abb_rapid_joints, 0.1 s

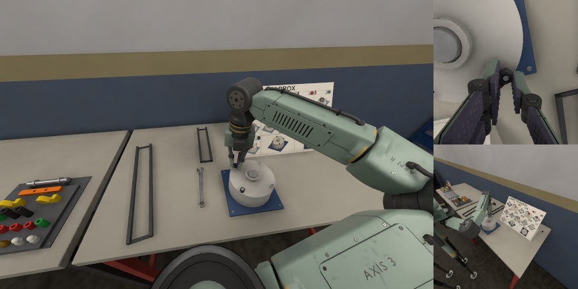R joints 87 107 -70 124 115 -96 -123, 569 -126 96, 0 0 -100, 26 97 0, 13. Torso joints 614. Base. Head -8 42. Camera 239 -11 490, 73 -10 -67, -14 -99 0
MoveAbsJ [86.5,107.0,-70.4,123.6,115.1,-95.9,-123.5], vmax, fine, tool0;
g_MoveTo 12.6;
Set_torso [613.5];
Set_base [0.0,0.0,0.0];
Set_head [-8.0,42.1];

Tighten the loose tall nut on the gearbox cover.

MoveAbsJ [88.3,110.1,-71.7,123.6,116.8,-93.0,-94.1], vmax, fine, tool0;
g_MoveTo 0.0;
